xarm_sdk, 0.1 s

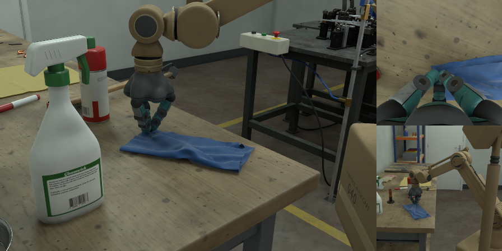R 680 51 929, 0 0 -100, -57 82 0, 1, tips 0 -11 120, 7 4 119, -11 6 121. Camera 529 867 1273, 7 -92 -39, -100 -9 2
arm.set_servo_cartesian([680.2, 50.7, 928.6, -179.9, 0.1, -144.9])
arm.set_gripper_position(4)
arm.move_thumb(0.0, -10.7, 119.6)
arm.move_index(7.5, 4.3, 118.6)
arm.move_middle(-11.0, 6.4, 120.7)

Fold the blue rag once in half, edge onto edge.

arm.set_servo_cartesian([680.2, 50.7, 928.6, -179.9, 0.1, -145.0])
arm.set_gripper_position(175)
arm.move_thumb(0.0, -26.7, 120.6)
arm.move_index(20.5, 11.3, 118.6)
arm.move_middle(-24.0, 13.4, 119.7)
